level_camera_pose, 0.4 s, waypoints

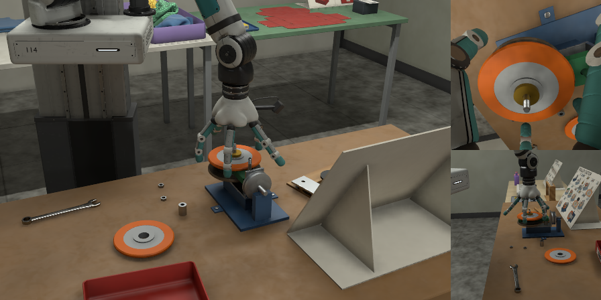R 24 567 1108, 0 100 0, -74 0 -67, 145, tips 0 -81 147, 112 -37 130, 47 65 147, -47 65 147, -111 -36 131. Camera 664, 0 45 89, 100 -1 0
R506642527500600500426500433145t500500500i500500500m500500500r500500500l500500500

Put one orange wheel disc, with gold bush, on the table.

R506642527500600500426500433133t500505500i501500499m495495500r504494500l498500498
